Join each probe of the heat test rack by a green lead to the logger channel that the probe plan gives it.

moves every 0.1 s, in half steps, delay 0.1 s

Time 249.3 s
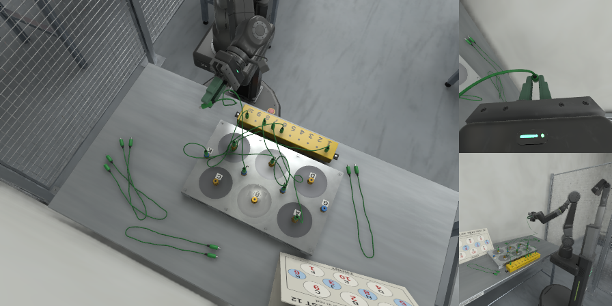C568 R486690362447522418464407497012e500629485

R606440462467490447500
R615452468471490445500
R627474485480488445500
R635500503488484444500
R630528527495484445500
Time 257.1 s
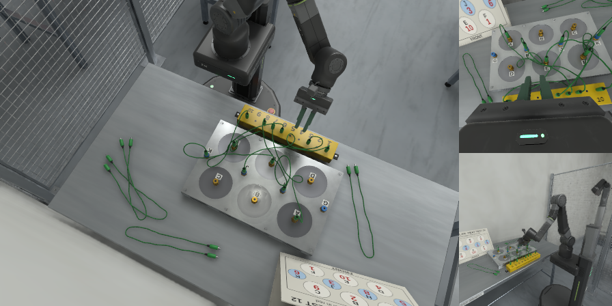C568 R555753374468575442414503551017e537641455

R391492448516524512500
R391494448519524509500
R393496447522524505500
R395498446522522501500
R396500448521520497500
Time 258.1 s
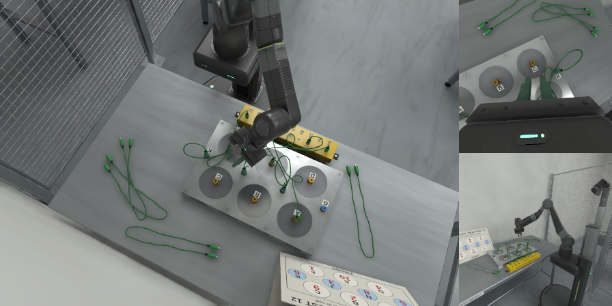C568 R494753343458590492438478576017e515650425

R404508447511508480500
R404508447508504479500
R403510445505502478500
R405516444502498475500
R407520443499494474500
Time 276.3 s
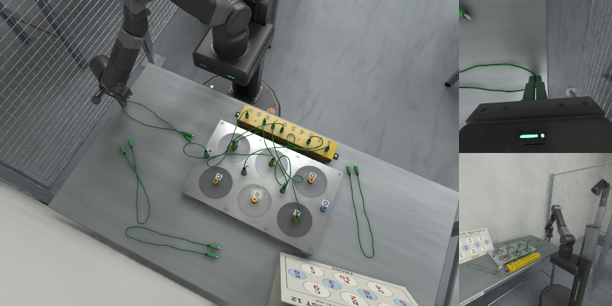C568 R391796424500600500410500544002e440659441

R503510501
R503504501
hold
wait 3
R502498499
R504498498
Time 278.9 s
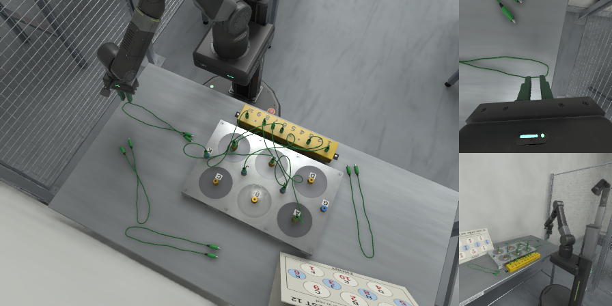C568 R401779420493600494403494522017e455647447

R542500486504456498500
R540500487504456498500
R540502487503456501500
R540502487503458501500
R540500487502458499500
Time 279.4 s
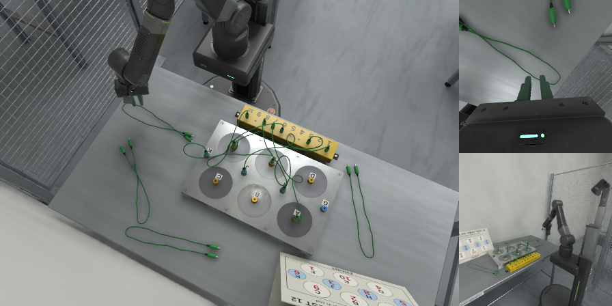C568 R412780415495600495402494480017e461645445

R540500487502456499500
R541502488504456500500
R542502486504456500500
R542504486502458499500
R544506485502462499500
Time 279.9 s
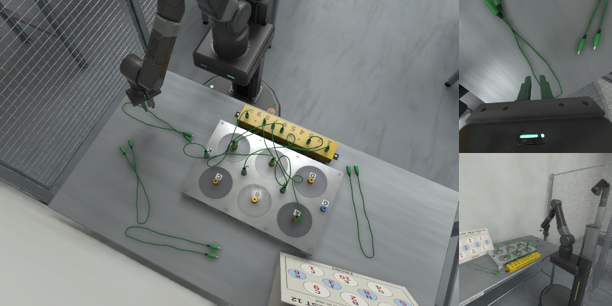C568 R424781411497600497422496438017e467644442

R548508485504472498500
R544508487503482497500
R531508491503488497500
R519508494
R512506497502498499500
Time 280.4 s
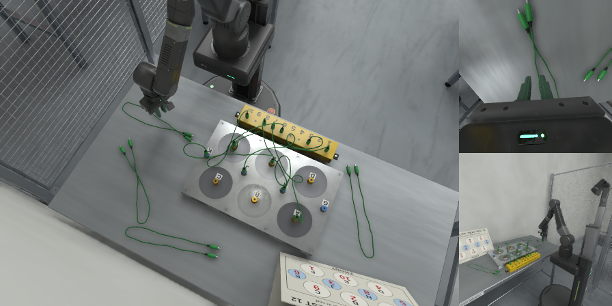C568 R434783407500600500437499423017e471645438

R506502499
R503500501
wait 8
R501500502
hold
hold
hold
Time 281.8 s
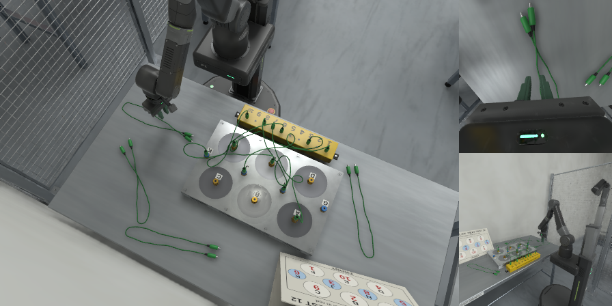C568 R435784406500600500437500422017e471646437

R500508500500496500500
R499518498500492500500
R497526497500488500500
R498534496500486500500
R498542496498488501500
R499546498498490501500
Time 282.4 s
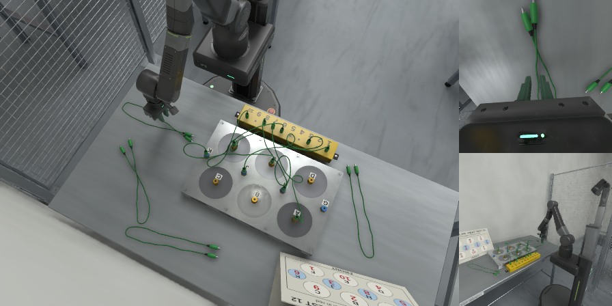C568 R435790406500600501444500417017e468649432

R500534500
R501520502
R501510502
R501506502
R501504502
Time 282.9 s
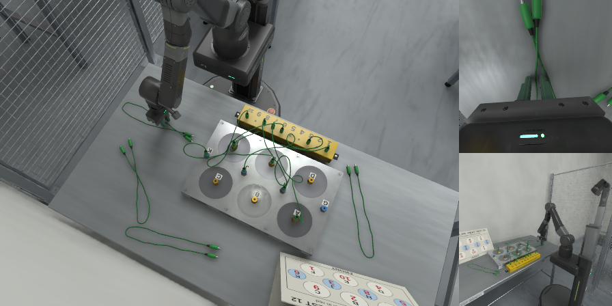C568 R434798405500600500447500415017e465655426

R501502502500500500483
hold
hold
hold
hold
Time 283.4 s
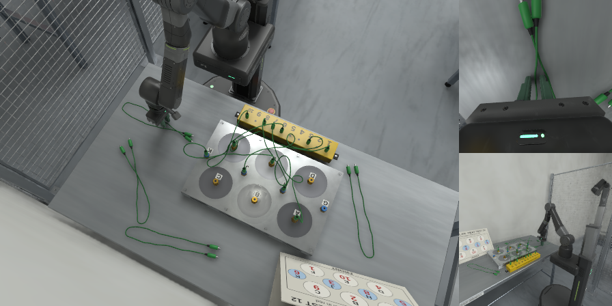C568 R434799405500600500447500415009e465655426

hold
R500498500
R498496496
R496492491
R492490482
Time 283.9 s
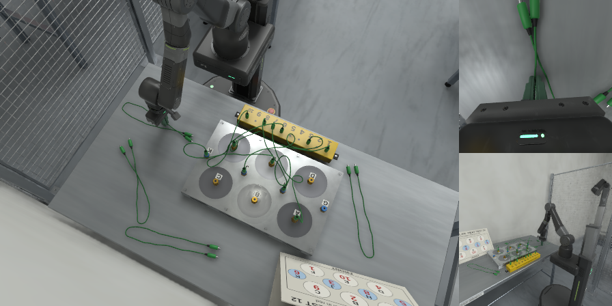C568 R434799404500600500447500415002e465655426

R487492475
R481494467
R476494460
R474496457
R476498456
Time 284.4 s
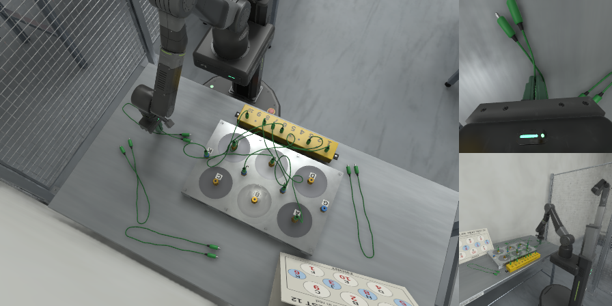C568 R429797395500600500447500415002e464657424

R476500456
R477502458
R481504467
R485506476
R491506484
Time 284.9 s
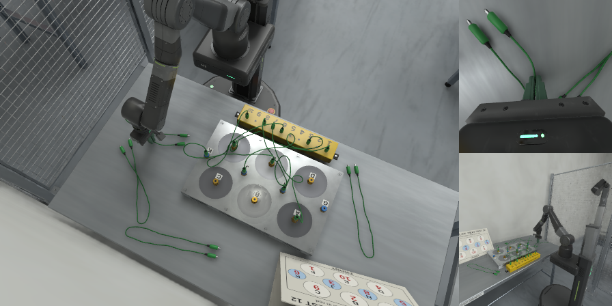C568 R422798384500600500447500415002e461662420

R496504491
hold
hold
hold
hold
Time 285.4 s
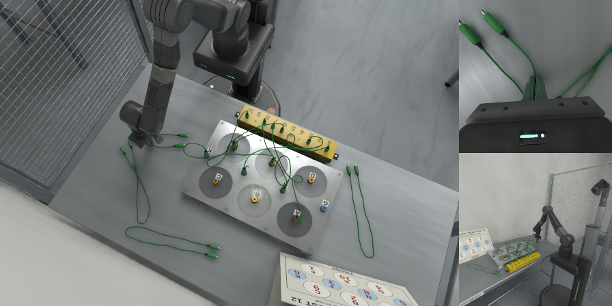C568 R421799382500600500447500415002e460664418

R501500502500500500523
hold
hold
hold
hold
hold
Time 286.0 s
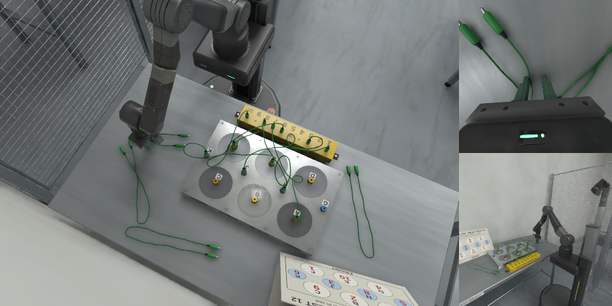C568 R421799382500600500447500415025e460664418

R501482502498500501500
R500456500495500502500
R501440502493508503500
R502442504493520499500
R502458504496532495500
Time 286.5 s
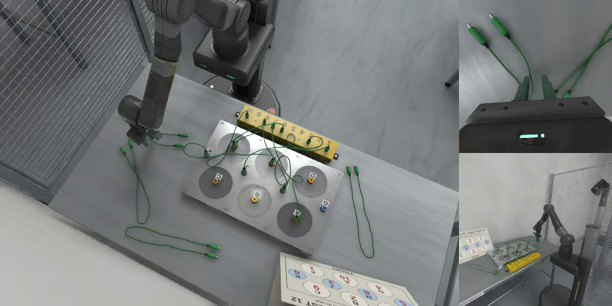C568 R421791382498600497445496416025e463658423

R501478502499540492500
R503490501501546488500
R503492503502546486500
R504492505502546486500
R503494503505546487500
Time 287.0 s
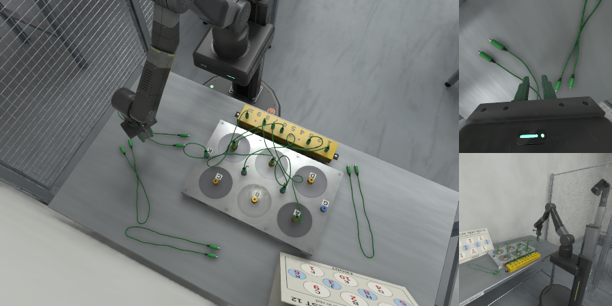C568 R422785383505600495418502443025e462655427

R505494502505546487500
R505494502505546487500
R503492503504544485500
R503492503506544484500
R503492503509544485500
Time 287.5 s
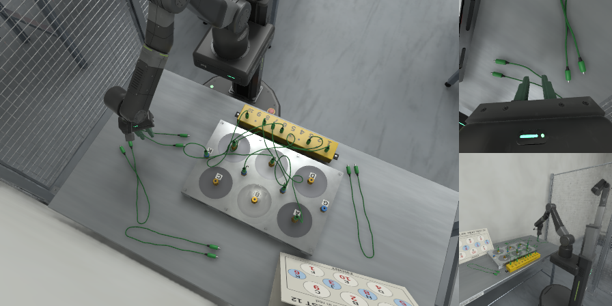C568 R422783383516598494402515484025e459656428

R505492502509544485500
R505494502508544483500
R503494503508544483500
R503492503511544484500
R505492502512542482500
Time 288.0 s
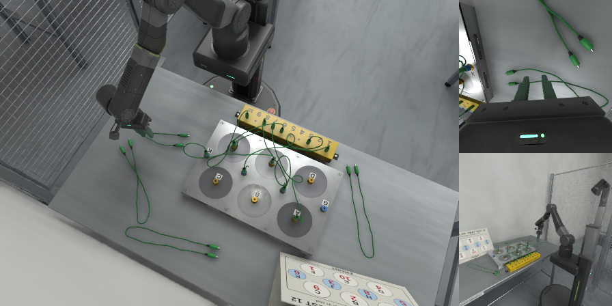C568 R423781384530595492410531532025e455657429

R505492502512542482500
R504494505513542481500
R504492505513542481500
R505492502513542481500
R506492504515540480500
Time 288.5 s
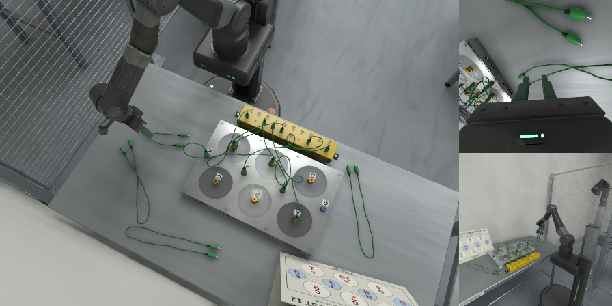C568 R424780384542590489434538565025e451659430

R504494505517538479500
R503494503517538479500
R506492504517538479500
R504492505519538478500
R504492505520538476500
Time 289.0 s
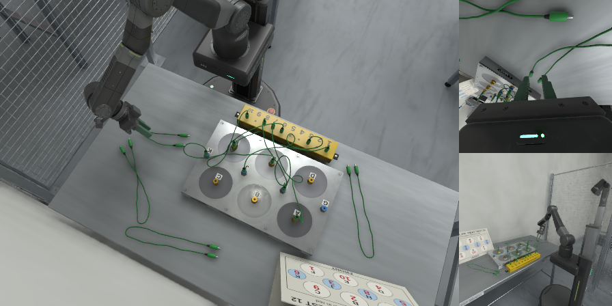C568 R425778385554583485472534590025e447661431

R504494505520536476500
R504494505520534476500
R506492504522534475500
R505492506524534474500
R504494514521528478500
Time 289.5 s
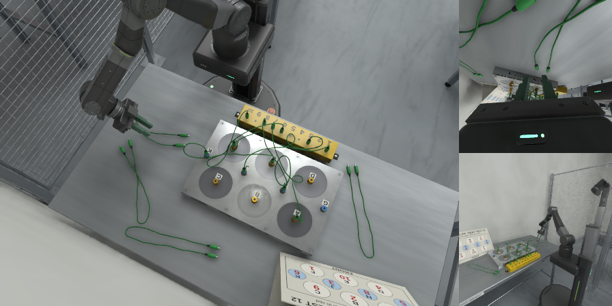C568 R426776386566572480512517598025e441665432

R504496524514520483500
R503500527509514490500
R503508521506506493500
R502510514503502497500
R501510508
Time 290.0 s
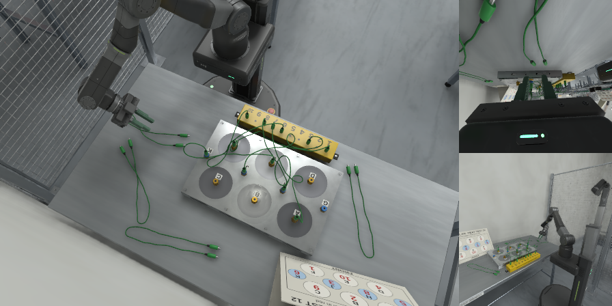C568 R426777391572565476530501595025e437667434

R502504505502500499500
R503502503
R503500501500500500500
hold
hold
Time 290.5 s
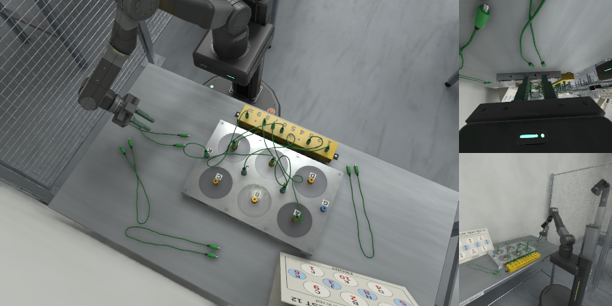C568 R426778392573564477531500595025e436668434

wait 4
R522504501500496500500
R544510500500488500500
R561518499500480500500
R566526501500476500500
R558526503500478500500
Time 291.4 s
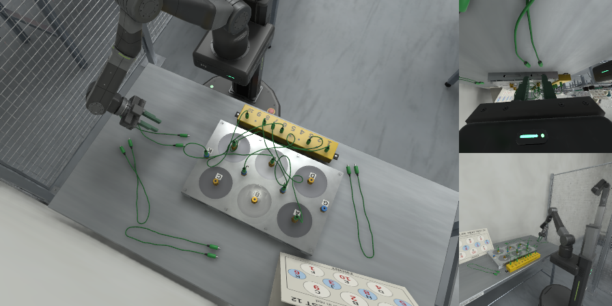C568 R434781392575564483522500597025e439668430

R542520501498482501500
R529514502500488500500
R521510502500494500500
R513506501
R509504500
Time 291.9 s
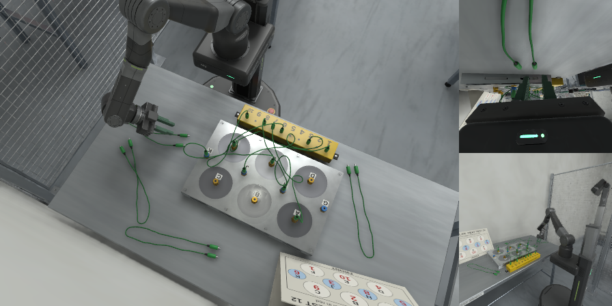C568 R445786392577564494508500600025e443670424

hold
hold
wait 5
R513506501
R524514500
R534528498501498502500
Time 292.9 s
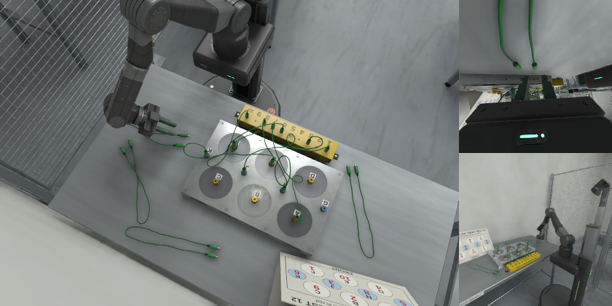C568 R447788392577564494508500600025e443670423

R540538495
R530532498
R513520501
R503512503
R503508501
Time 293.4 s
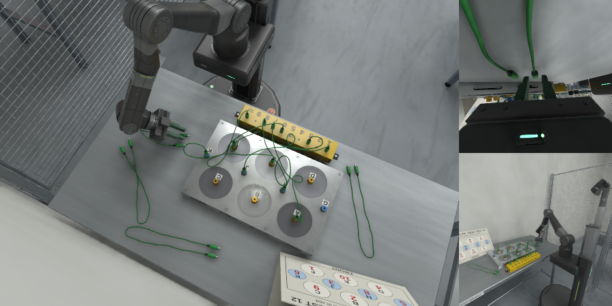C568 R454796391576564495507500600025e445674418

R503504501
R501502502500500500475
R501500502
hold
hold
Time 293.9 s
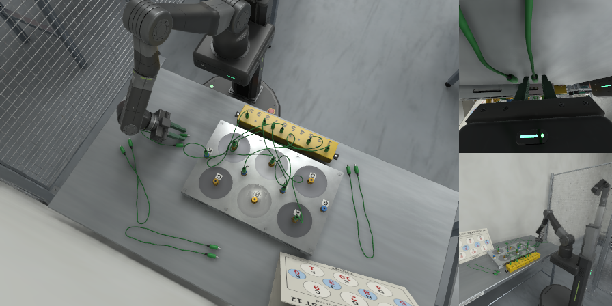C568 R454797391576564495507500600025e444675418

hold
hold
R501498502
R498492501
R498486501
R495474502
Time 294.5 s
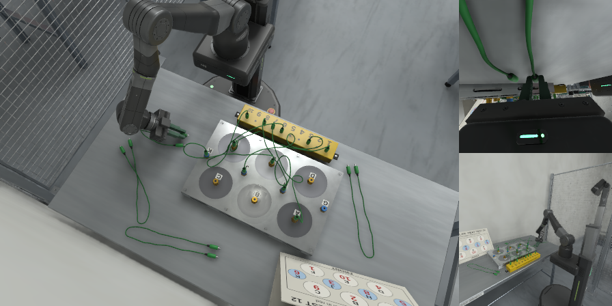C568 R454796391576564495507500600012e445674419

R490462502
R490460502
R492466501
R496480500
R500492500
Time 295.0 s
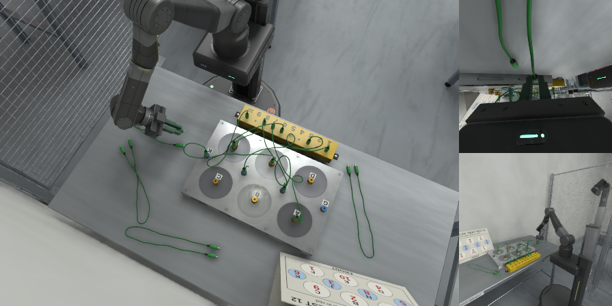C568 R451787391576565495507500600012e446669422

hold
hold
R510472502497498503500
R521444502494496507500
R542426505498488516500
R562420507503480523500
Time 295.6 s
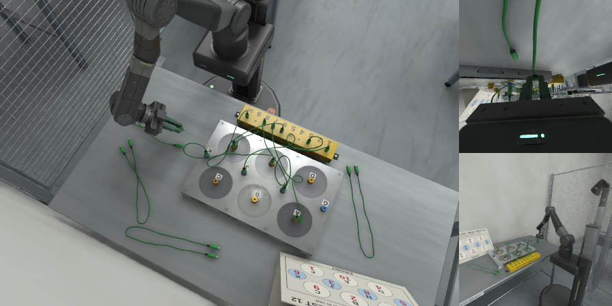C568 R453781391575566494506502600012e450663426

R571426508509476531500
R572440509514476536500
R568452511513476538500
R566460510509478540500
R567464512506478539500
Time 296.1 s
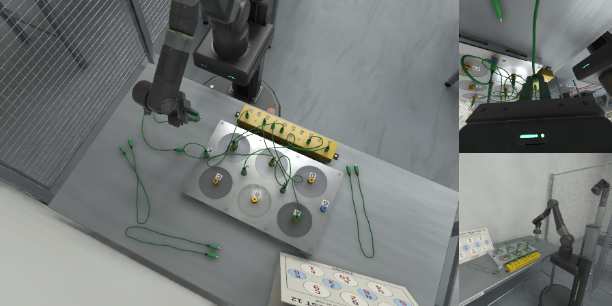C568 R473762393547587517483490598012e483642438

R568468511502476539500
R570472510499474538500
R573474511495474537500
R573478511492472536500
R575482510490472535500
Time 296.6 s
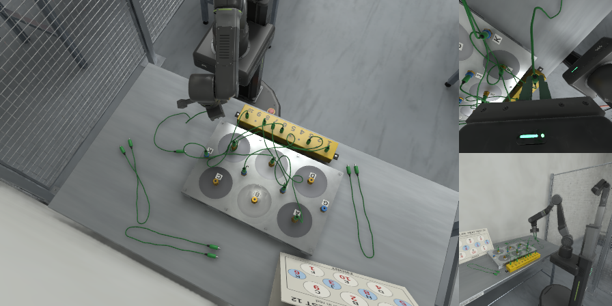C568 R491755395511597523468481593012e500636449

R576484508483472532500
R578486507480470529500
R582488507479470527500
R586490506476470524500
R588492505472468521500
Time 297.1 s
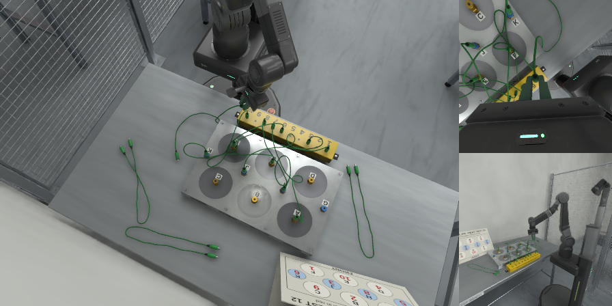C568 R513750397475597506449482584012e512633461

R590496506472468517500
R598498504470468511500
R604500502468468508500
R611506503467470504500
R615512501467470499500
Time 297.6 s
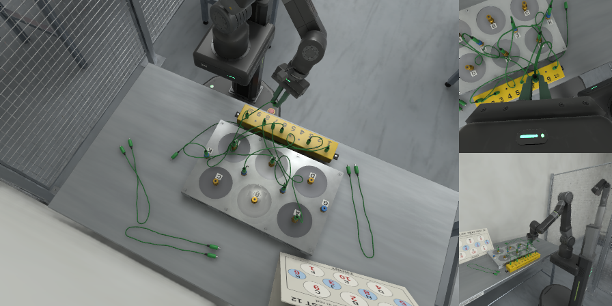C568 R543749398464587465425496566012e525634468

R615524497472474495500
R608538491477478493500
R580566482484486498500
R548592474494494505500
R514608472502500510500
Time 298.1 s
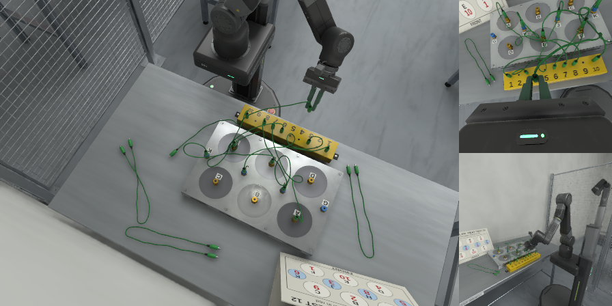C568 R570759396474577442414509550012e542640464

R488608473506504513500
R469578466505508511500
R463542462504512505500
R470516467502512499500
R479504477500508500500
